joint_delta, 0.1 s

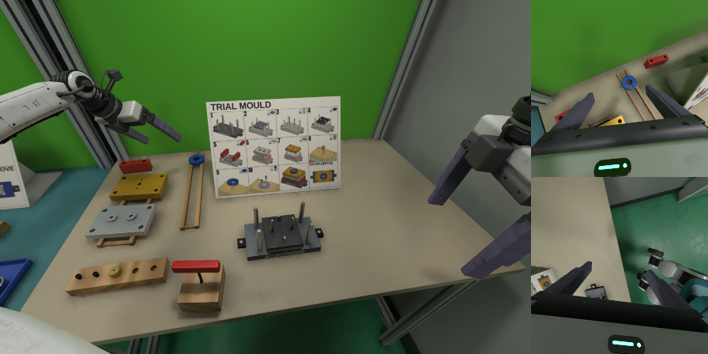R joints 111 38 -96 97 -72 95 -41, 461 -171 221, 0 0 -100, -99 -16 0, 128. L joints 85 73 -83 63 -79 57 -2, 601 589 148, 59 -8 -80, 15 -97 20, 121. Torso joints 379. Base. Camera 149 32 508, 71 29 -64, 38 -93 0

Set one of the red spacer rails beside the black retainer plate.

R500500500499500500500500 L491512485499437473565500 B500500500
